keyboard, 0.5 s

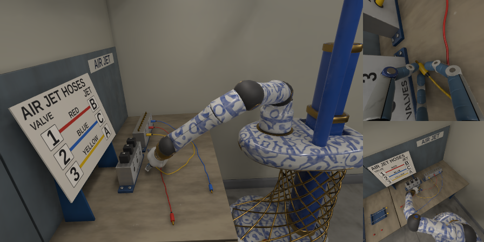R -173 560 795, -40 70 59, 39 71 -59, 18, tips 0 -20 146, 17 1 144, -15 2 144. Base. Camera 572, -3 41 91, 100 6 0

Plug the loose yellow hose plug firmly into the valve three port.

> x1 thumb 0 -2 0 index -1 -5 -1 middle 7 -8 -2
